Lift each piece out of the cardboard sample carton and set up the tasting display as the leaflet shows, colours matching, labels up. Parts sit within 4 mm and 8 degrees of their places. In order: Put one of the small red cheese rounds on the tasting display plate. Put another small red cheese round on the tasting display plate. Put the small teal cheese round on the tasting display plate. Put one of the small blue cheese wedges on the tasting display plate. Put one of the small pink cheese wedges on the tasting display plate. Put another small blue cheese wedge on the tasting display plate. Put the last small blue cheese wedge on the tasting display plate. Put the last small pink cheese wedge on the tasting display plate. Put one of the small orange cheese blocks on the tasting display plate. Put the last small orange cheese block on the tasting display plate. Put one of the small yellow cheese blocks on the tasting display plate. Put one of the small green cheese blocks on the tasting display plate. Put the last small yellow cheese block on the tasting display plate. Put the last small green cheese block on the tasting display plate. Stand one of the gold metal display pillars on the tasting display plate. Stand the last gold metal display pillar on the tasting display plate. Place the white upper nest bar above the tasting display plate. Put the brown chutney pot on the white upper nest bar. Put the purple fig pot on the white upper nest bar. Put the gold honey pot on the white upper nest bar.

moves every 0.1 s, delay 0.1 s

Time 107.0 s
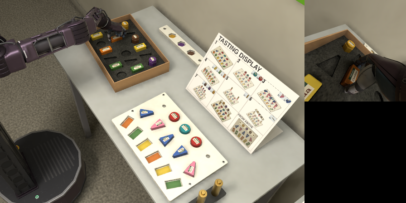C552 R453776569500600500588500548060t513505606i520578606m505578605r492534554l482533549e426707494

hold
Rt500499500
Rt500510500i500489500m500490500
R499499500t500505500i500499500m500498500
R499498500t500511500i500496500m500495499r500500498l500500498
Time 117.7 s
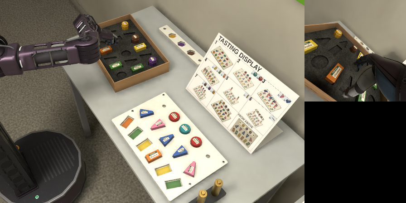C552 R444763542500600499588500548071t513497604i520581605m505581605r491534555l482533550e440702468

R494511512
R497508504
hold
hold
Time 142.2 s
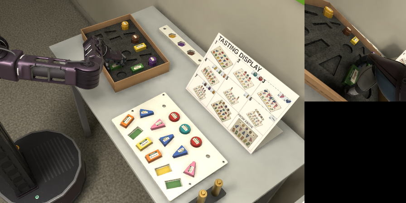C552 R456776518500600500588500548056t513505604i520574605m505573605r492534555l483533550e442711442

R498489500t501519499i500491500m500491499
R499479500t501519498i499490500m500490499l501500498
R501470494500499500500r500500498l501500498e501482488
R504466482500498500500r500500498e499479477
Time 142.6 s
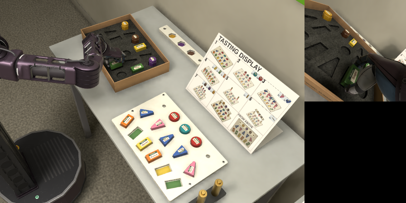C552 R456770518500600500588500548053t513507605i520573605m505573605r492534552l483533548e442709441

R508471468500496500500r500500498l500500498e496480463
R512482457500495500500
R514492450500495500500r500500498l500500498
R515496449500495500500
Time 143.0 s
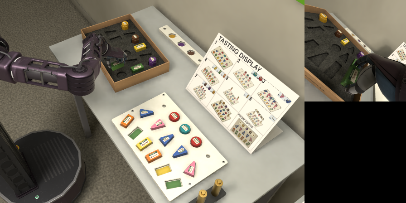C552 R461760501500600500584500554053t513507605i520573606m505573605r492534550l483533545e439702422

R514500448499495500500
R514500449499495500500r499501498l500501499e476498454
R514500449500495500500e475497458
R515500449500496500500
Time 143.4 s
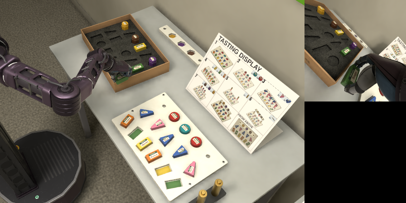C552 R468760480500600500580500560053t513507605i520573606m505573605r492535548l482534544e430701402

R515500449500496500500
R515499449499495500500
R515499449499495500500
R515499449500495500500
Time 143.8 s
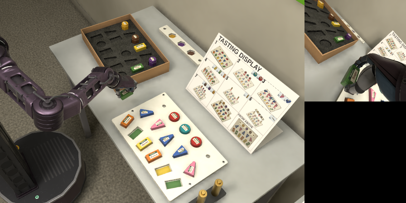C552 R473760461500600500576500565053t513507605i520573606m505573605r491535548l482534544e421702392

R515500449500495500500
R515502450499495500500
R514508452499495500500
R512518457499495500500
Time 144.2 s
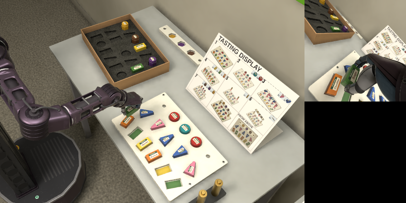C552 R480761439500600500572500569053t513507605i520573606m505573605r491535548l482534544e413702385

R509525467499496499500
R505527481499497499500
R502522493500498499500
R500514500500498500500
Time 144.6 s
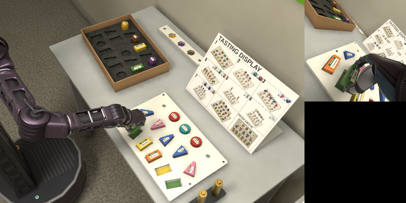C552 R484772427500600500568500573053t513507605i520573606m505573605r491535548l482534544e413703385

R499508501
R499505501
R499504501
hold
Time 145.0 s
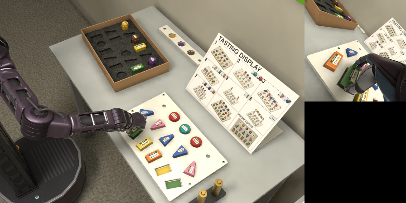C552 R484775427500600500567500574053t513507605i520573606m505573605r491535548l482534544e414704386

hold
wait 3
R499499502
R499499503
hold
